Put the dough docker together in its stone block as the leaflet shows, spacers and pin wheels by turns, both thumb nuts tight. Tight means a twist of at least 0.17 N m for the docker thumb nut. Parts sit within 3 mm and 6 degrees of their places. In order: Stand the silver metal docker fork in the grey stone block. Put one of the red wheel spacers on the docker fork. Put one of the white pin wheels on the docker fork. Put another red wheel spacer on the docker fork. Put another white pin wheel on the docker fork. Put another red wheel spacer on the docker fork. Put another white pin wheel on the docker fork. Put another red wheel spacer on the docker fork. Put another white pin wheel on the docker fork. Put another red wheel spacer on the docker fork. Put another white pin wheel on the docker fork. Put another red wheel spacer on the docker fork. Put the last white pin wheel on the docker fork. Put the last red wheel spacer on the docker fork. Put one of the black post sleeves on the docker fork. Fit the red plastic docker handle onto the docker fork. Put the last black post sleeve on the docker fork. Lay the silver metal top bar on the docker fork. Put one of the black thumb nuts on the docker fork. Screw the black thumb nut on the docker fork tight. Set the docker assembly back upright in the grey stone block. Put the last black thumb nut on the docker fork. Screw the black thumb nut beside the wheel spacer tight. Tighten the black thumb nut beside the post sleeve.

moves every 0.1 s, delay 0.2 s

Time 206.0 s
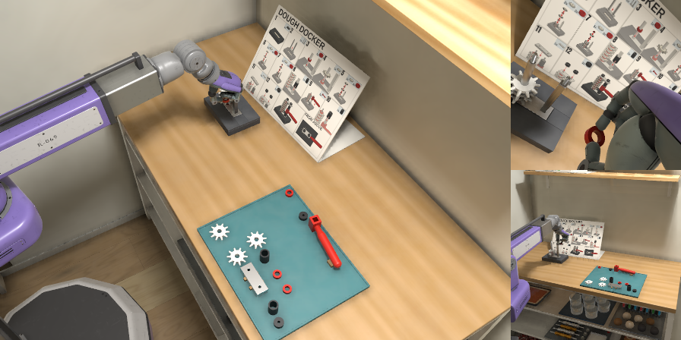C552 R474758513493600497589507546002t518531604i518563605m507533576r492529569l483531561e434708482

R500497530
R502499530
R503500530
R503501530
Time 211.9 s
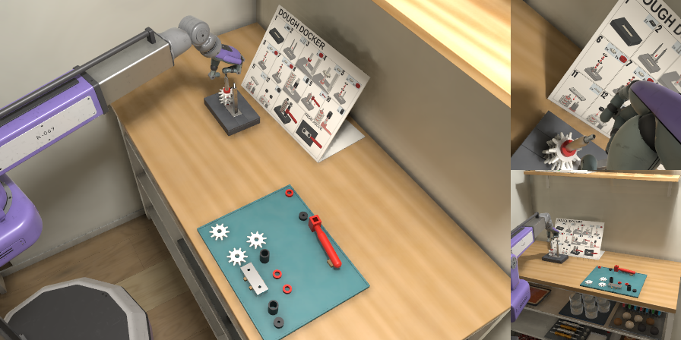C552 R474760543493600498586507550024t516518606i516578605m506536587r491531578l482533570e437710509

R505493465500508497500
R506495458501510496500
R507497455501511496500
R507499455500511497500
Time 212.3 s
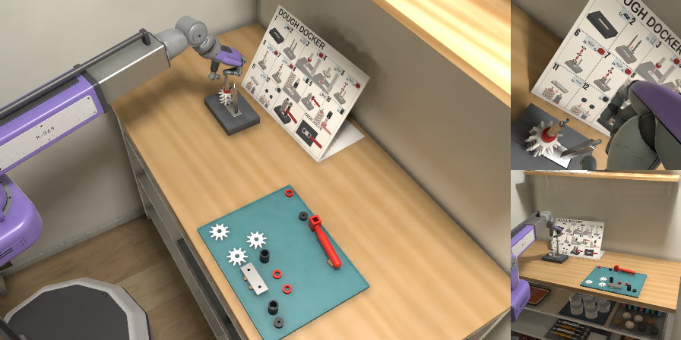C552 R476756533496600499590504543024t516518606i516579605m506536587r491531578l482533570e436706503

R507503457499512498500
R507507457500513499500
R507509457500513500500
R507509456499514500500
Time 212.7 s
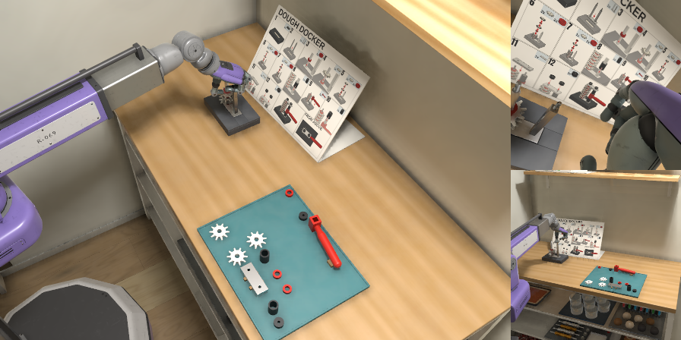C552 R479756515500600500596500527024t516518606i516579605m506536587r491531578l482533570e434708490

R507509456499514500500
R506509456499513500500
R507509456500513500500
R507509456500514500500
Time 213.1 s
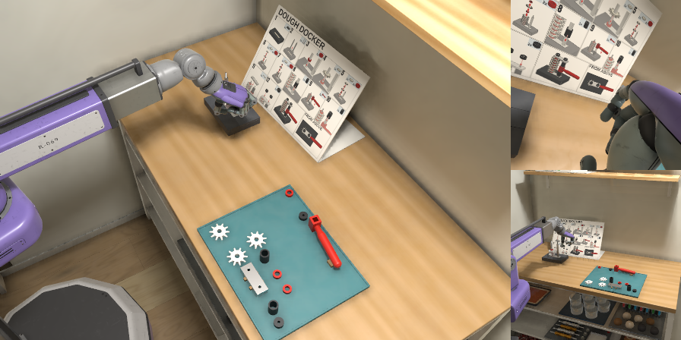C552 R483761498500600500600500508024t516518606i516579605m506536587r491531578l482533570e434711479

R507509456499514500500
R506509456499513500500
R506509457499513500500
R506509458499513500500
